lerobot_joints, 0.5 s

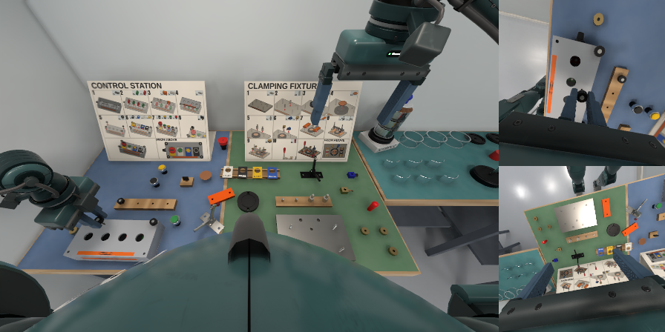R joints 96 44 -64 113 -73 115 -106, 377 -176 1241, 0 0 -100, 0 100 0, 110. L joints 7 93 -31 124 -101 68 123, 307 398 969, 1 0 -100, 100 -3 1, 18. Torso joints 507. Base. Head 0 50. Camera 106 0 1430, 64 0 -77, 0 -100 0
{"right_j1.pos": 96.1, "right_j2.pos": 43.6, "right_j3.pos": -64.4, "right_j4.pos": 112.7, "right_j5.pos": -73.1, "right_j6.pos": 115.3, "right_j7.pos": -106.0, "right_grip.pos": 100, "left_j1.pos": 7.1, "left_j2.pos": 93.2, "left_j3.pos": -30.9, "left_j4.pos": 123.6, "left_j5.pos": -101.4, "left_j6.pos": 68.4, "left_j7.pos": 123.2, "left_grip.pos": 16, "t1.pos": 506.5, "forward.pos": 0.0, "left.pos": 0.0, "turn_left.pos": 0.0, "pan.pos": 0.0, "tilt.pos": 50.1}

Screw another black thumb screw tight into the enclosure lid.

{"right_j1.pos": 96.0, "right_j2.pos": 43.6, "right_j3.pos": -64.4, "right_j4.pos": 112.8, "right_j5.pos": -73.2, "right_j6.pos": 115.2, "right_j7.pos": -106.0, "right_grip.pos": 100, "left_j1.pos": 9.8, "left_j2.pos": 111.6, "left_j3.pos": -50.4, "left_j4.pos": 122.1, "left_j5.pos": -91.0, "left_j6.pos": 45.5, "left_j7.pos": 148.4, "left_grip.pos": 0, "t1.pos": 507.4, "forward.pos": 0.0, "left.pos": 0.0, "turn_left.pos": 0.0, "pan.pos": -0.1, "tilt.pos": 50.0}
